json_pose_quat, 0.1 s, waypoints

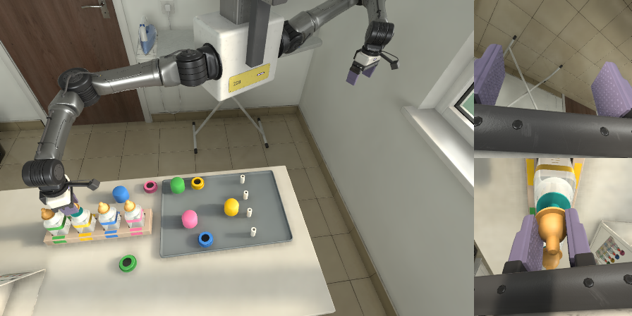R 160 -767 168, 0 0 -100, 97 -23 0, 27. L 355 346 370, 0 0 -100, 0 -100 0, 94. Base. Camera 806 -635 940, -50 42 -76, 59 80 5
{"right": {"position": [0.160, -0.767, 0.168], "rotation": [0.000, 0.784, 0.620, -0.002], "gripper": 0.027}, "left": {"position": [0.355, 0.346, 0.370], "rotation": [0.000, 1.000, 0.001, 0.000], "gripper": 0.094}, "base": [0.000, 0.000, 0.000]}

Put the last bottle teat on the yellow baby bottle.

{"right": {"position": [0.161, -0.765, 0.150], "rotation": [0.001, 0.785, 0.619, -0.001], "gripper": 0.017}, "left": {"position": [0.356, 0.346, 0.369]}}
